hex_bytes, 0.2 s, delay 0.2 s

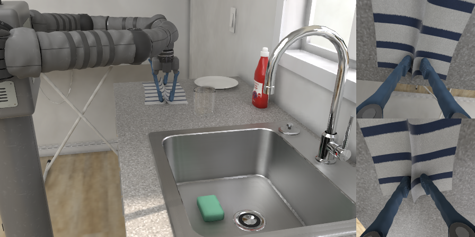R -48 447 1279, 0 100 0, 99 0 16, 22. L -80 447 1507, 0 100 0, -99 0 -15, 20. Camera 1373, 0 39 92, 100 0 0

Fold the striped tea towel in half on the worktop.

7FF7FD711800800800FFF8027FB70E800800800F58
